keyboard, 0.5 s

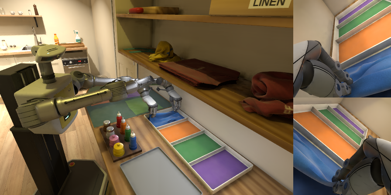R 60 642 963, 9 99 -13, 57 -16 -81, 0, tips 17 40 135, 26 53 135, 4 51 136, -11 47 60. L 231 642 1049, 10 99 -13, -62 17 77, 0, tips 17 -42 135, 27 -53 135, 6 -50 135, -11 -47 60. Base. Camera 699, 1 46 89, 100 -2 0

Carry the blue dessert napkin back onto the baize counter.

R> d1 r27 s3 k7 q1 l5 L> d2 r27 s1 k6 e1 l5
